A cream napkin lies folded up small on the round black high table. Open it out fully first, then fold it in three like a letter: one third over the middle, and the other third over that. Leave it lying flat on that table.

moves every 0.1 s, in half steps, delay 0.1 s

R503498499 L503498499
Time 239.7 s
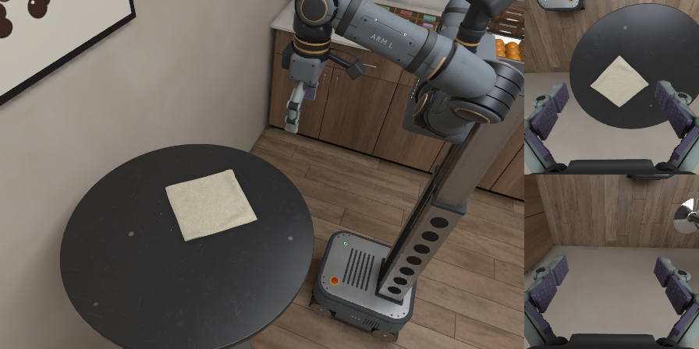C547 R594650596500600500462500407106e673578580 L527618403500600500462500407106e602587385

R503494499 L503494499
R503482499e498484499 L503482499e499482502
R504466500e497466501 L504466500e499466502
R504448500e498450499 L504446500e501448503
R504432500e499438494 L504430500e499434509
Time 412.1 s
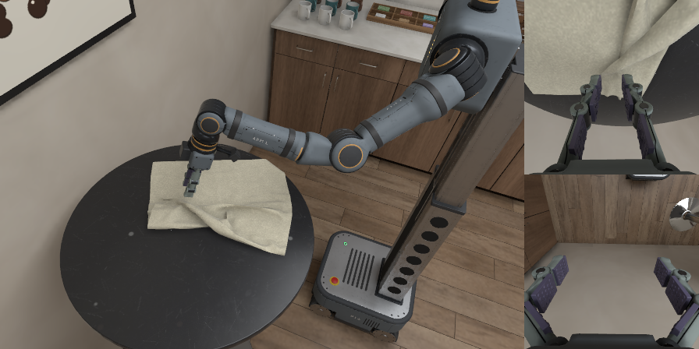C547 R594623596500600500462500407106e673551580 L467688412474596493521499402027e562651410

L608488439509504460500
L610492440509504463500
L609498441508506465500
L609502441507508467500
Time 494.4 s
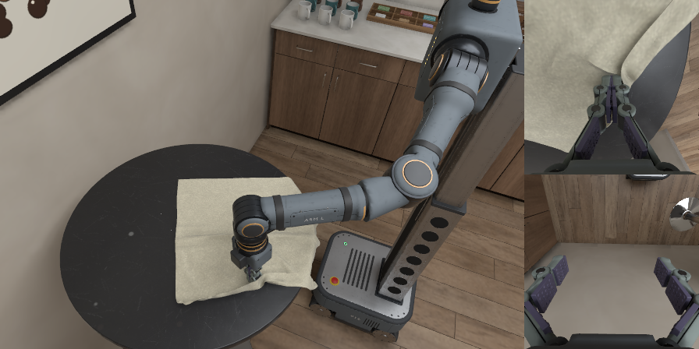C547 R594623596500600500462500407106e673551580 L506702357505600499570496428000e583636376

L465498473499480509500
L461498475497486508500
L459498479497488505500
L457498482495490504500
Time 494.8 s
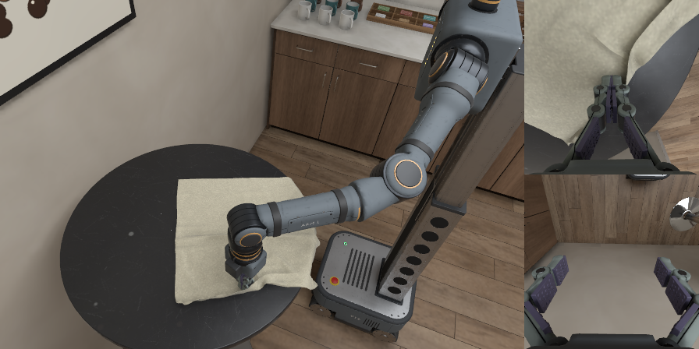C547 R594623596500600500462500407106e673551580 L501702352500600500578500437000e578638381

L458496485492494505500
L456496486488496507500
L456494486484500511500
L458494485479502515500
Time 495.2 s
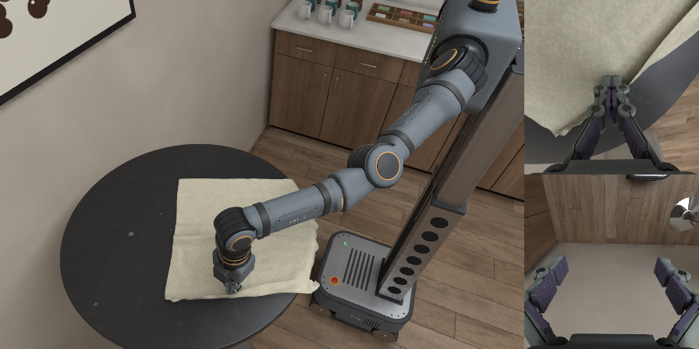C547 R594623596500600500462500407106e673551580 L494702349497600498580501441000e568637389

L458494485476504515500
L460494484475504517500
L458494485476504518500
L456496486476506518500
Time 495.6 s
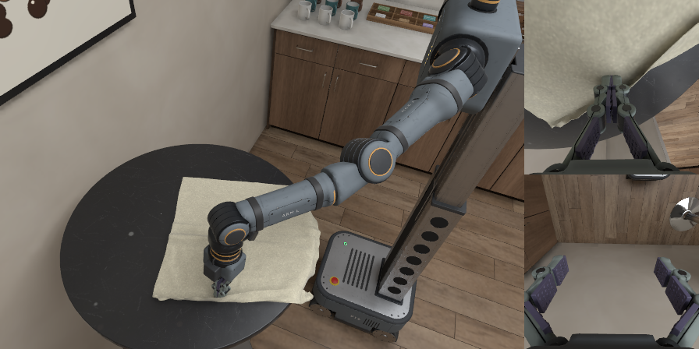C547 R594623596500600500462500407106e673551580 L487702347489598486580500439000e566637392

L456496486478510519500
L455496488479512518500
L457494489479514518500
L457494489479514518500
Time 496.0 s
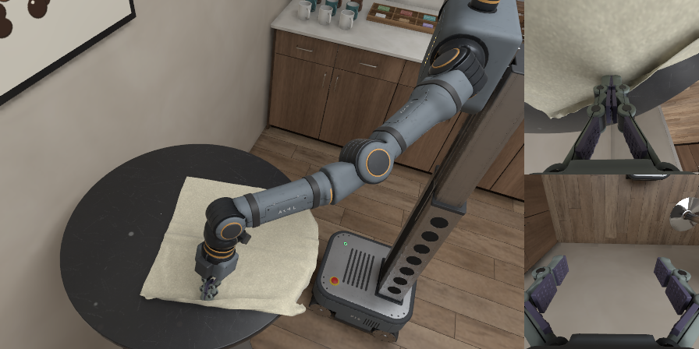C547 R594623596500600500462500407106e673551580 L481702345481595477577500436000e565639393

L457496489478516519500
L457496489480516520500
L457496489479516522500
L459496490479516522500
